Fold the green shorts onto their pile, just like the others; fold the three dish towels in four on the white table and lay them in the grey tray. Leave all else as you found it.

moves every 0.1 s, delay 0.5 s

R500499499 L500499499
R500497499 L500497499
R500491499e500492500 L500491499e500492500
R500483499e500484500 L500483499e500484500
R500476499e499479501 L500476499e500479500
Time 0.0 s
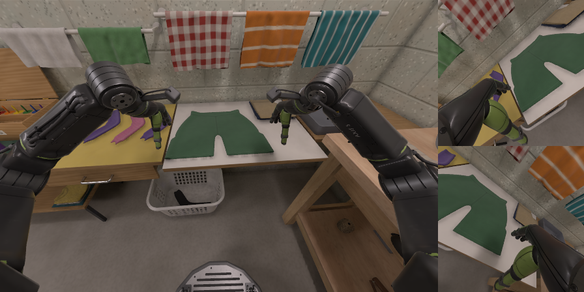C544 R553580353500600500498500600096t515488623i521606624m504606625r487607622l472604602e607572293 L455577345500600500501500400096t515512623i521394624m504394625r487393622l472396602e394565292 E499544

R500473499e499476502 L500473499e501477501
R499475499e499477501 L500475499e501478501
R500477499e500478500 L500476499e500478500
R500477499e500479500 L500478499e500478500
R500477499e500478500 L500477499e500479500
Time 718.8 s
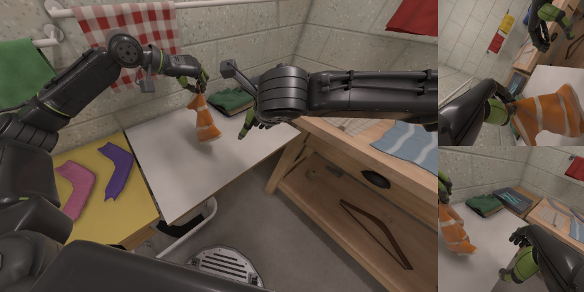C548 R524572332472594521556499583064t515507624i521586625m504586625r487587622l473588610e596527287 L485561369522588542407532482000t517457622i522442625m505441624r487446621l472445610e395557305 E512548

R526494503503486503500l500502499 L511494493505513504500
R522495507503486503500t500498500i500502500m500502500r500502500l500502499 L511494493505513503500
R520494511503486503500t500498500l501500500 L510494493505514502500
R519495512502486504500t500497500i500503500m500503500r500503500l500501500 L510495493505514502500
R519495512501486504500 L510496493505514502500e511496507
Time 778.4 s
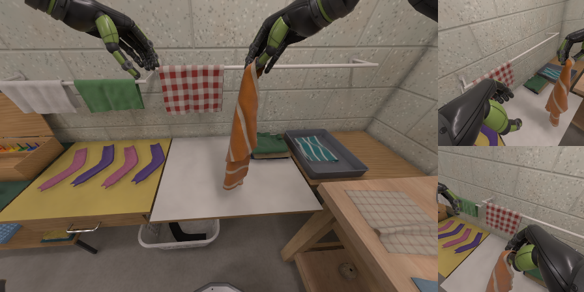C540 R520521345452588503482486597000t515545621i522556625m504555624r488552622l473554609e605516281 L458521345543590495467510406049t515485625i521421625m504421626r487421621l473418610e391534287 E500540

hold
hold
hold
hold
hold
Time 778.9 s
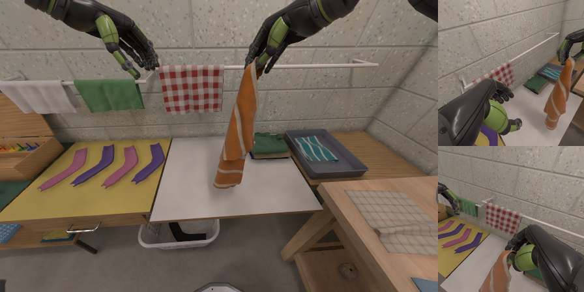C540 R520521345452588503482486597000t515545621i522556625m504555624r488552622l473554609e605516281 L458521345543590495467510406049t515485625i521421625m504421626r487421621l473418610e391534287 E500540

hold
hold
hold
hold
hold
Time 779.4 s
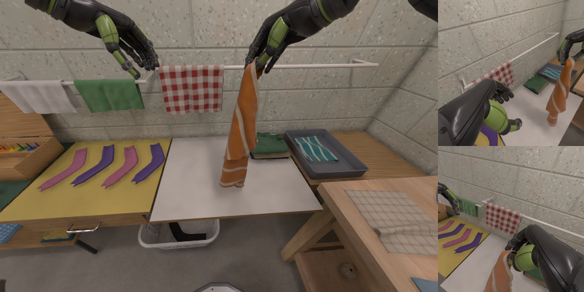C540 R520521345452588503482486597000t515545621i522556625m504555624r488552622l473554609e605516281 L458521345543590495467510406049t515485625i521421625m504421626r487421621l473418610e391534287 E500540

hold
hold
hold
hold
hold
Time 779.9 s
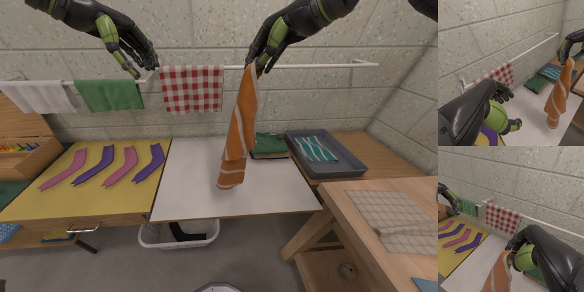C540 R520521345452588503482486597000t515545621i522556625m504555624r488552622l473554609e605516281 L458521345543590495467510406049t515485625i521421625m504421626r487421621l473418610e391534287 E500540

hold
hold
hold
hold
hold
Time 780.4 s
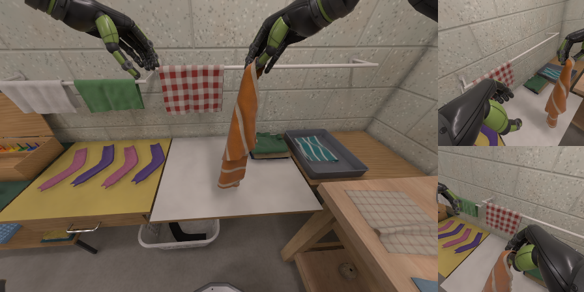C540 R520521345452588503482486597000t515545621i522556625m504555624r488552622l473554609e605516281 L458521345543590495467510406049t515485625i521421625m504421626r487421621l473418610e391534287 E500540

hold
hold
hold
hold
hold
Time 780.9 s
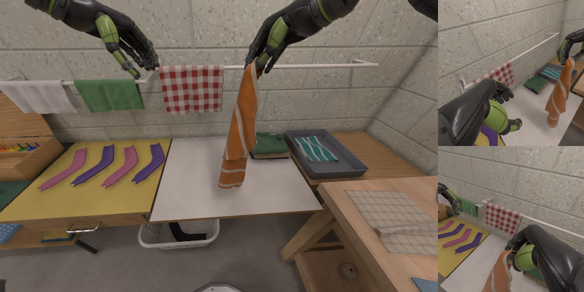C540 R520521345452588503482486597000t515545621i522556625m504555624r488552622l473554609e605516281 L458521345543590495467510406049t515485625i521421625m504421626r487421621l473418610e391534287 E500540

hold
hold
hold
hold
hold
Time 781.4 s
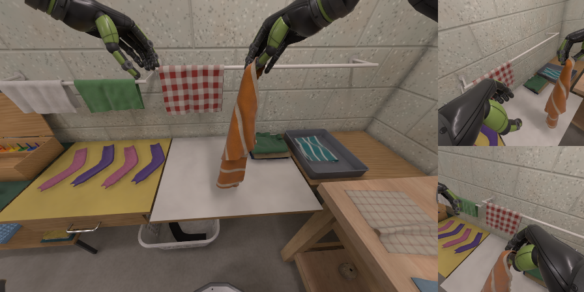C540 R520521345452588503482486597000t515545621i522556625m504555624r488552622l473554609e605516281 L458521345543590495467510406049t515485625i521421625m504421626r487421621l473418610e391534287 E500540

hold
hold
hold
hold
hold
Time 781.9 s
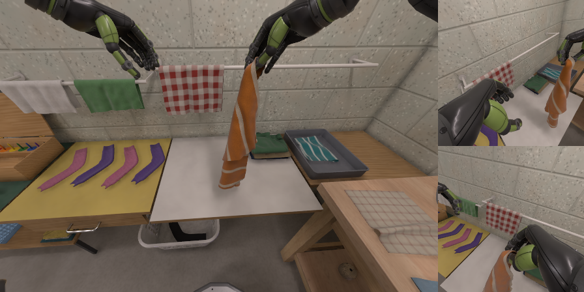C540 R520521345452588503482486597000t515545621i522556625m504555624r488552622l473554609e605516281 L458521345543590495467510406049t515485625i521421625m504421626r487421621l473418610e391534287 E500540

hold
hold
hold
hold
hold
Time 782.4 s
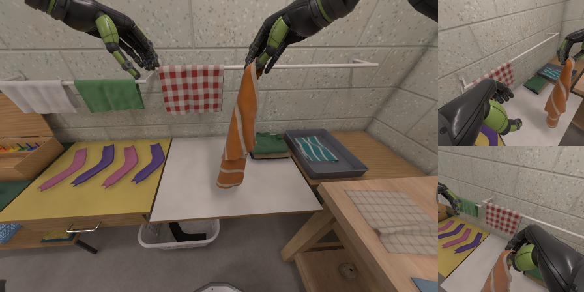C540 R520521345452588503482486597000t515545621i522556625m504555624r488552622l473554609e605516281 L458521345543590495467510406049t515485625i521421625m504421626r487421621l473418610e391534287 E500540

hold
hold
hold
hold
hold
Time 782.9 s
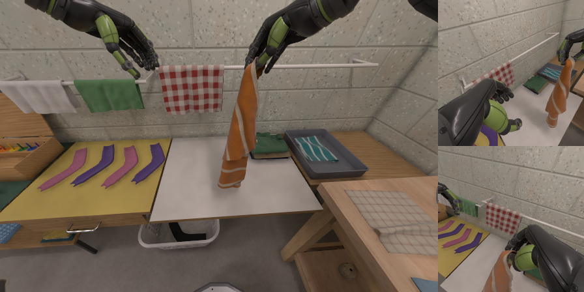C540 R520521345452588503482486597000t515545621i522556625m504555624r488552622l473554609e605516281 L458521345543590495467510406049t515485625i521421625m504421626r487421621l473418610e391534287 E500540

hold
hold
hold
hold
hold
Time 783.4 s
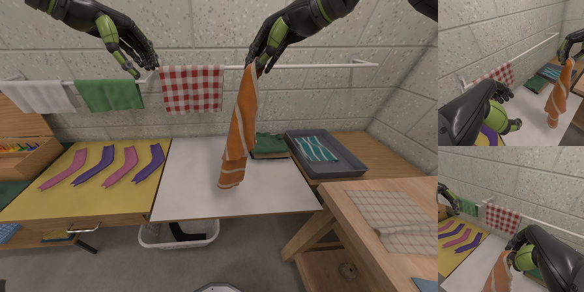C540 R520521345452588503482486597000t515545621i522556625m504555624r488552622l473554609e605516281 L458521345543590495467510406049t515485625i521421625m504421626r487421621l473418610e391534287 E500540

hold
hold
hold
hold
hold
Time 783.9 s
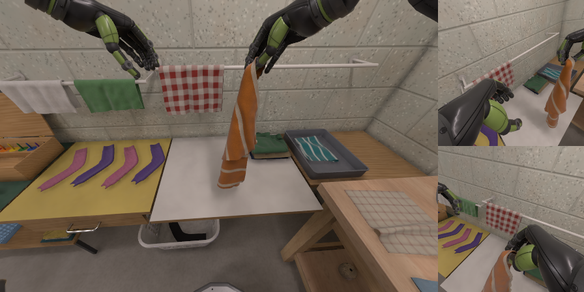C540 R520521345452588503482486597000t515545621i522556625m504555624r488552622l473554609e605516281 L458521345543590495467510406049t515485625i521421625m504421626r487421621l473418610e391534287 E500540

hold
hold
hold
hold
hold
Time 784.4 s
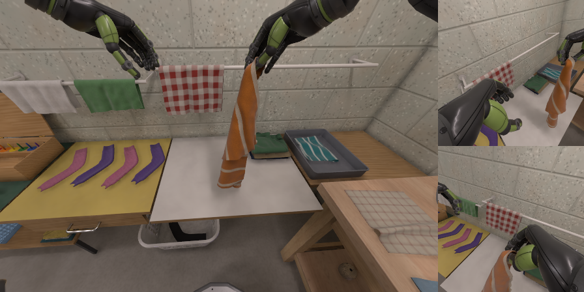C540 R520521345452588503482486597000t515545621i522556625m504555624r488552622l473554609e605516281 L458521345543590495467510406049t515485625i521421625m504421626r487421621l473418610e391534287 E500540

hold
hold
hold
hold
hold
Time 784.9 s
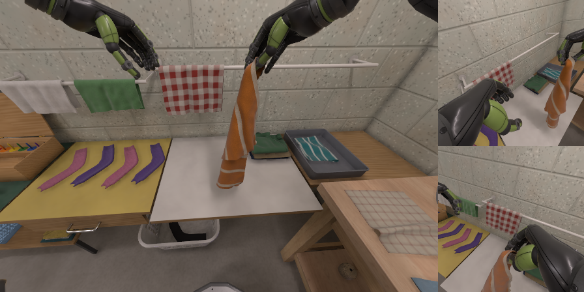C540 R520521345452588503482486597000t515545621i522556625m504555624r488552622l473554609e605516281 L458521345543590495467510406049t515485625i521421625m504421626r487421621l473418610e391534287 E500540

hold
hold
hold
hold
hold
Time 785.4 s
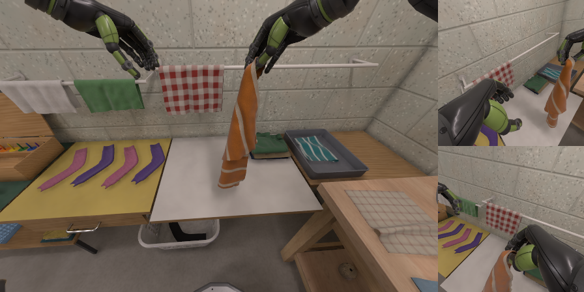C540 R520521345452588503482486597000t515545621i522556625m504555624r488552622l473554609e605516281 L458521345543590495467510406049t515485625i521421625m504421626r487421621l473418610e391534287 E500540

hold
hold
hold
hold
hold
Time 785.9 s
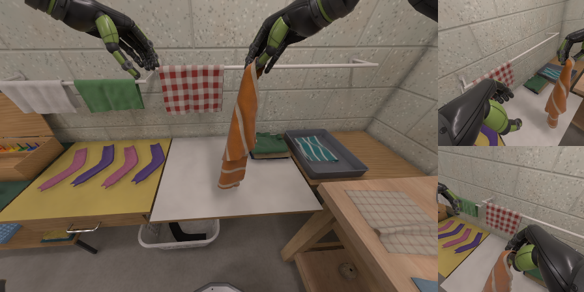C540 R520521345452588503482486597000t515545621i522556625m504555624r488552622l473554609e605516281 L458521345543590495467510406049t515485625i521421625m504421626r487421621l473418610e391534287 E500540

hold
hold
hold
hold
hold
